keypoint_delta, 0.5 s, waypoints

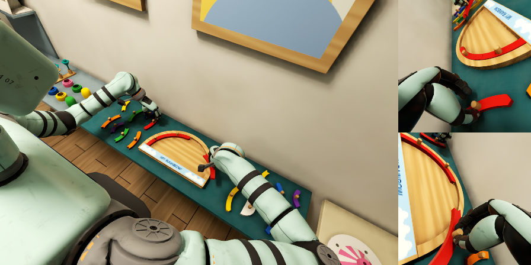R 101 629 385, 0 100 -2, -7 2 100, 3, tips 12 31 104, 21 49 105, 6 44 105. L -175 662 644, 0 100 0, -98 0 21, 26, tips 12 -20 104, 20 -59 105, 5 -59 106. Base. Camera 707, 6 76 65, 100 -8 0

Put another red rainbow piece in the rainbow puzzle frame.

R475510525494501511505500502t501507498i499494498m500500500 L500500500496499500505499498t500500500i500499500m500500500 B500499500
